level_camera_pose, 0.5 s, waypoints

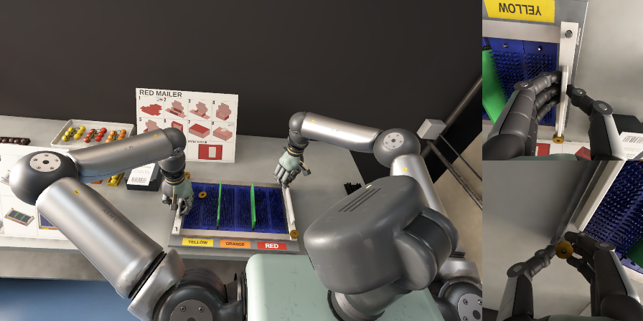R 266 763 716, 0 100 -7, -85 -3 -53, 24, tips 0 -19 145, 23 12 146, 0 22 148, -23 13 146. L -129 760 556, 5 100 3, -100 5 -1, 4, tips 0 13 145, 23 -9 147, 0 -9 147, -23 -9 147. Base. Camera 806, 7 68 73, 99 -11 0
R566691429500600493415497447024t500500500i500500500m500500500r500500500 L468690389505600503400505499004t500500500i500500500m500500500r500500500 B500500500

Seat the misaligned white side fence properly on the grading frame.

R567691429501600493415497447008t500510497i500497499m500488497r500496499 L469683390505600502400505507016t500508499i500492499m500492500r500492500
